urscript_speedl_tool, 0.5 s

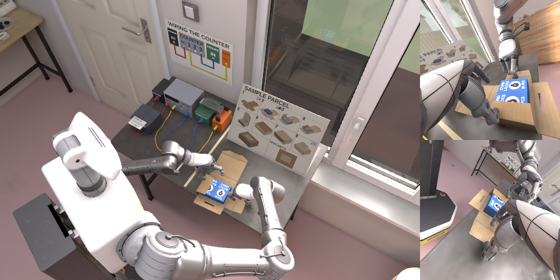R 69 1456 674, -10 99 5, -88 -12 46, 28, tips 14 19 122, 17 78 123, 7 47 80, -11 43 71. L -46 1397 777, 37 91 -18, -93 35 -10, 47, tips 12 -8 129, 16 -94 134, 6 -47 80, -11 -44 71. Base. Camera 1463, -3 82 57, 100 4 0

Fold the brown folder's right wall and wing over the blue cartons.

speedl(in_tool([0.000, 0.008, -0.031, -0.01, 0.00, 0.00]), a=5) # right
rq_move(223) # right
set_thumb([0.001, 0.008, -0.001]) # right
set_index([0.000, 0.000, 0.000]) # right
set_middle([0.000, 0.000, 0.000]) # right
set_ring([0.000, 0.000, 0.000]) # right
speedl(in_tool([0.000, 0.000, 0.000, 0.00, 0.00, 0.00]), a=5) # left
rq_move(117) # left
set_thumb([0.000, 0.000, 0.000]) # left
set_index([0.000, 0.000, 0.000]) # left
set_middle([0.000, 0.000, 0.000]) # left
set_ring([0.000, 0.000, 0.000]) # left
set_base([0.000, 0.000, 0.000])
